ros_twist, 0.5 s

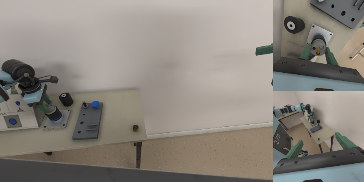R 364 -285 434, 24 88 -41, 97 -24 4, 110. L 432 452 116, 0 1 -100, -94 -35 0, 46. Base. Head 4 46. Camera 95 5 601, 69 5 -72, 7 -100 0

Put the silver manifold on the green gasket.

right_twist: {linear: {x: 0.000, y: 0.000, z: 0.000}, angular: {x: 0.00, y: 0.00, z: 0.00}}
right_gripper: {position: 0.110}
left_twist: {linear: {x: 0.000, y: 0.000, z: 0.000}, angular: {x: -0.02, y: 0.01, z: 0.00}}
left_gripper: {position: 0.057}
cmd_vel: {linear: {x: 0.000, y: 0.000}, angular: {z: 0.000}}
head: {pan: 0.00, tilt: 0.00}
